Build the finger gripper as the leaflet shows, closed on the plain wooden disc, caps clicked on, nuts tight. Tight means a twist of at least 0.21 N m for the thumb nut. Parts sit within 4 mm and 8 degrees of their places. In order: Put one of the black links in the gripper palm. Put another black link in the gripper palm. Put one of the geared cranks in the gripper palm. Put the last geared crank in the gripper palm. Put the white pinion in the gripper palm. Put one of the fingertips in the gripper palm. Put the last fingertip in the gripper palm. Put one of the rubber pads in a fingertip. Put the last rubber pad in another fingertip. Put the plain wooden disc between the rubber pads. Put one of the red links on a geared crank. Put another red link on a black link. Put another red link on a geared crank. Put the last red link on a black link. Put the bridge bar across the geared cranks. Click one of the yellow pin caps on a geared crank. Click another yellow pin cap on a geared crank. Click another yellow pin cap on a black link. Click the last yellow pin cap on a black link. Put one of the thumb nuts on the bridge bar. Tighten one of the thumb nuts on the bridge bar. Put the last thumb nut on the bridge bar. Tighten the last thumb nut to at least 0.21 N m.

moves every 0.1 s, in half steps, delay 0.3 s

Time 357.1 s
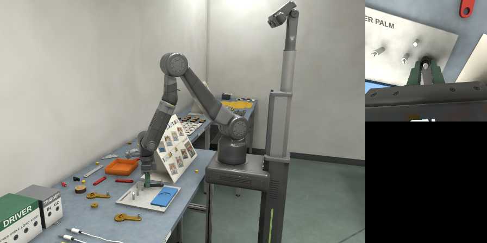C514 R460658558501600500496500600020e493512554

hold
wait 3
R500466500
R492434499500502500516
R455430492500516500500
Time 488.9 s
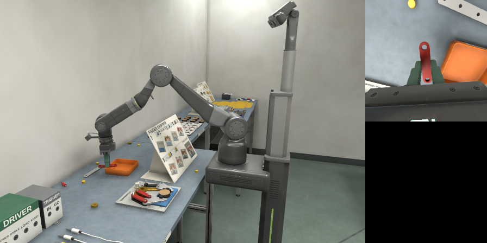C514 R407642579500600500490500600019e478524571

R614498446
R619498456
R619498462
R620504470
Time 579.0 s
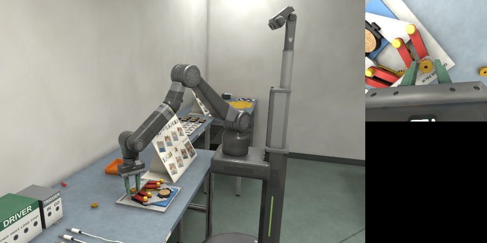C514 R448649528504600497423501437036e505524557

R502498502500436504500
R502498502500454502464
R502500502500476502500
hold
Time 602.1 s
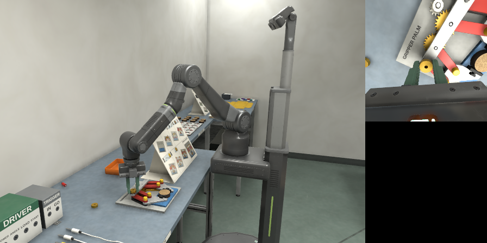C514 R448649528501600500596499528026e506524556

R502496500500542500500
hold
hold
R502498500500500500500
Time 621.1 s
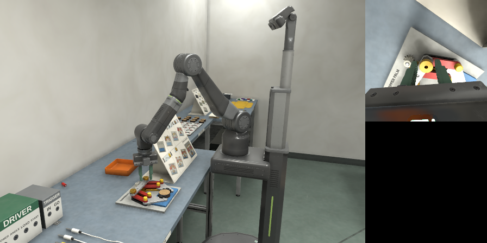C514 R458649558500600500596500529036e508513570

R500500502498392500500
R502500502500392500500
R504498500500390500500
R502498500498394500500
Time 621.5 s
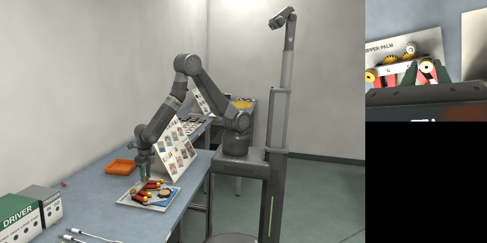C514 R458649558501600500533500594036e507513570

R502498502498410500500
R502498502500432500500
R502498502500464500500
hold
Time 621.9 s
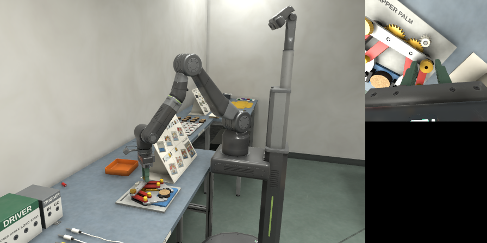C514 R458649558501600500462500593036e507513570

hold
R502498500500500500464
hold
hold
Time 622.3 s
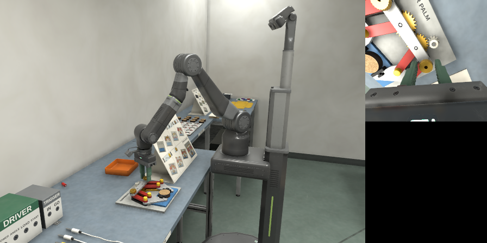C514 R458649558501600500428501570036e507513570

hold
hold
hold
R502498502500508502500
R502498502500546502500
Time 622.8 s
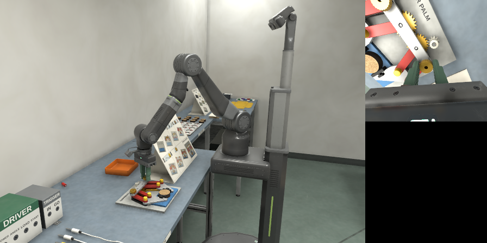C514 R458649558501600500428501569027e507513570

R502498502502588500500
R502498502502606500500
R502498502500608500500
R502498502500608502500
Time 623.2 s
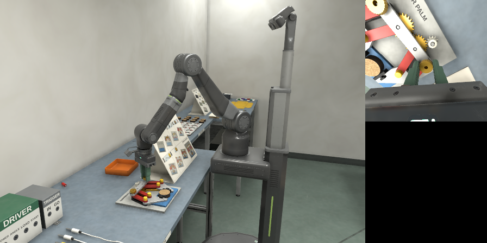C514 R458649558501600500439501580027e507513570

R502498502502608500500
R502498500502610500500
R502498500502610500500
R502498500500608500500
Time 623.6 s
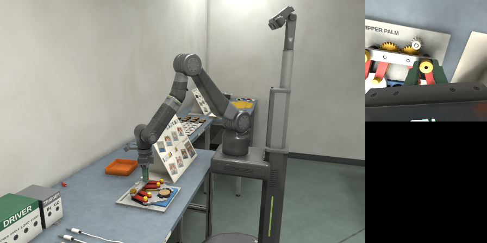C514 R458649558501600500516500599027e507513570

R502498500500608500500
R502498500502610500500
R502498500502610500500
R502498500500610500500
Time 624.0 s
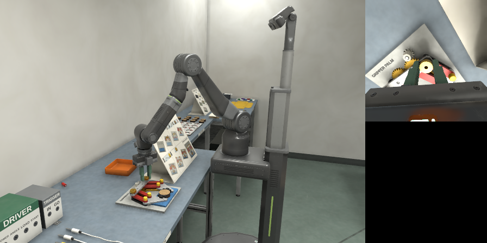C514 R458649558501600500584499554027e507513570

R502498500500606500500
R500498500500588500500
R500498500500566502510
R500498500500538502509
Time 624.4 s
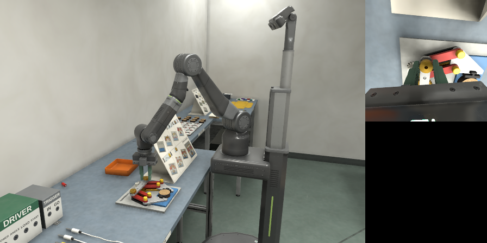C514 R458649559501600500597499474027e507513570

hold
R500498500500502500500
hold
hold
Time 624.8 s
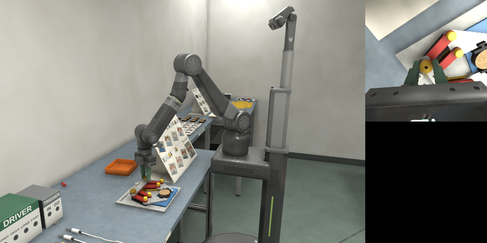C514 R458649558501600500572500430027e507513570

hold
hold
R502498500500452500500
R502498500500406500500
R502498502498392500500
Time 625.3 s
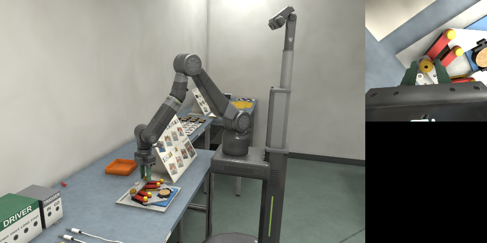C514 R458649558501600500571500430036e507513570

R502498502498392500500
R502498502500390500500
R502498500500390500500
R502500502498392500500
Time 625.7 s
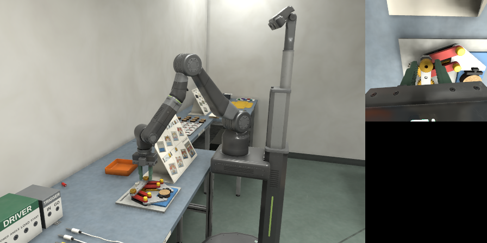C514 R458649558501600500599499488036e507513570

R502498502498392500500
R502498502500390500500
R502498500500390500500
R502498500500390500500
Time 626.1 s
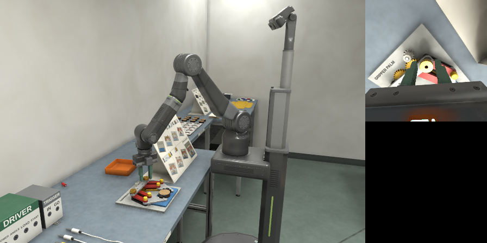C514 R458649558500600500576500565036e507513570

R502498502500390500500
R502498502500390500500
R502500502500394500500
R502500502500412500500
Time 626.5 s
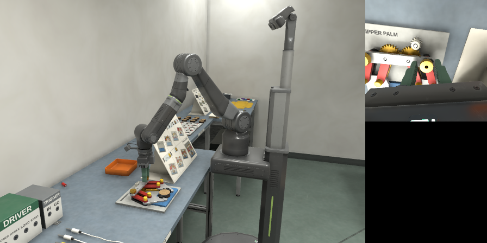C514 R458649558500600500502500600036e508513570

R502498502500434498500
R502498500500462500500
hold
R502498502
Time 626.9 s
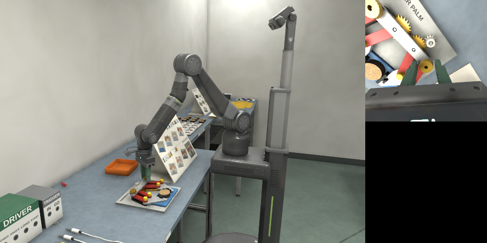C514 R458649558501600500435500576036e508513570

R500498502498502500464
hold
R502498502500500500500
hold
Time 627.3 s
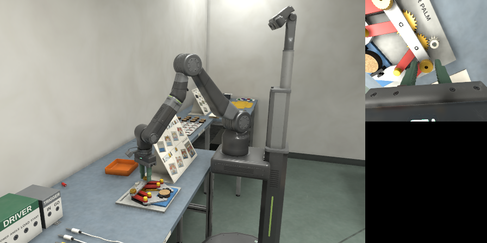C514 R458649558500600501427500569036e508513570

hold
hold
R502498502500508500500
R502498502500546500500
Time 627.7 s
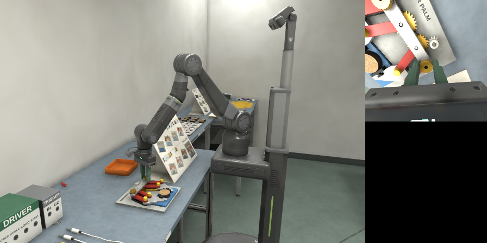C514 R458649558500600500427500569027e508513570

R502498502500588500500
R502498502500606500500
R502498502502608500500
R502498502502610500500
R502498500500610500500
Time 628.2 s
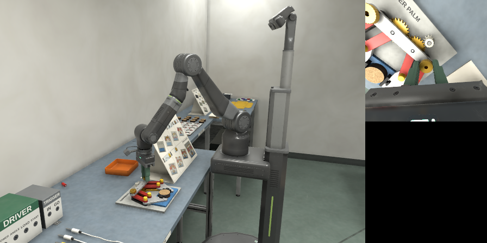C514 R458649558500600500455500589027e507513570

R502498500500610500500
R502498500502610500500
R502498500502608500500
R502498500500608500500
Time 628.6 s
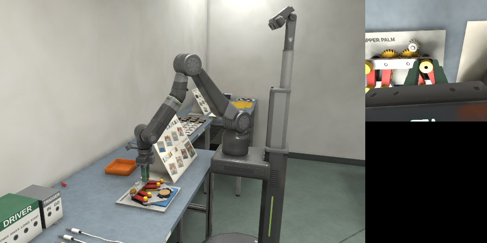C514 R458649558501600500526500596027e507513570

R502498500500610500500
R502498500500610500500
R502498500500610500500
R500498500502606500500
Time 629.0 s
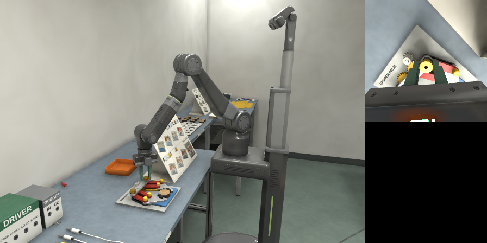C514 R458649558501600500593499536027e507513570

R500498500502590500500
R500498500500568500510
R500498500500538502509
hold
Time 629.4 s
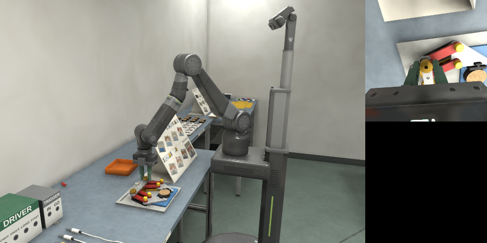C514 R458649558501600500590499456027e507513570

hold
hold
hold
hold
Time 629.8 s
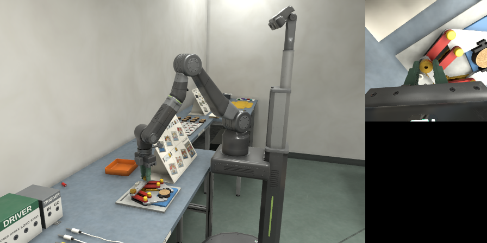C514 R458649558501600501571500429027e507513570

hold
R502498502498454500500
R502498502498406500500
R502498500500392500500
R502498500500390500500
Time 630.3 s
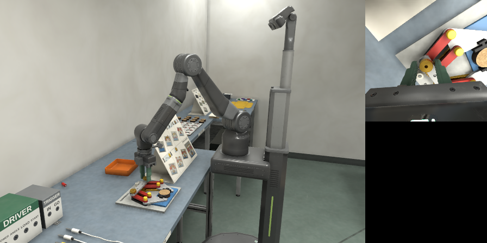C514 R458649558500600501571500430036e507513570

R502498502500390500500
R502498502498390500500
R502498500498390498500
R502498502500392500500
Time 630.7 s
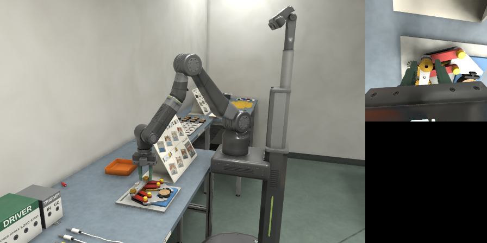C514 R458649558500600500600500499036e508513570

R502500502500392500500
R502498502500390500500
R502498502500390500500
R502498500498390500500
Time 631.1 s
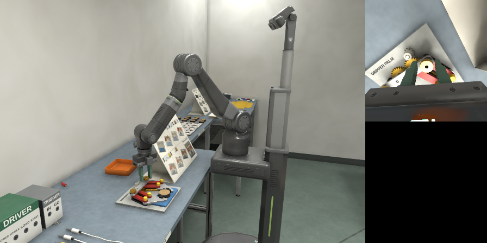C514 R458649558501600500568500573036e507513570

R502498500498390500500
R502498502500394500500
R502498502500410500500
R502500502500432500500
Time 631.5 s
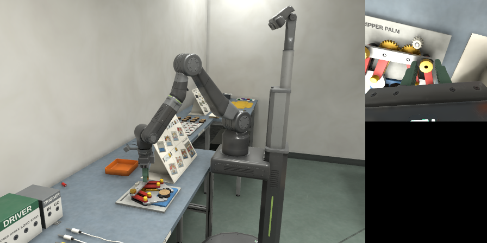C514 R458649558501600500491500600036e508513570

R502500502500464500500
R502498500500488500500
hold
R502498502500500500464
